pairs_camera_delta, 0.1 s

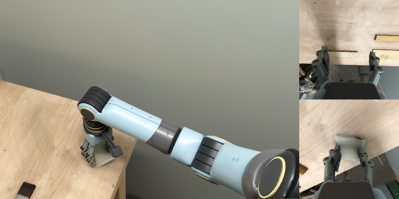R -143 157 1175, -5 64 77, 78 -45 43, 50. L -505 544 636, -4 63 77, 30 -73 61, 104. Camera 1909, 4 -63 -78

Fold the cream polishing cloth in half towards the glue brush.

R: position x=-10 y=-2 z=+3 rotation rx=+0.1 ry=+0.0 rz=+0.0 | L: position x=+0 y=+0 z=+0
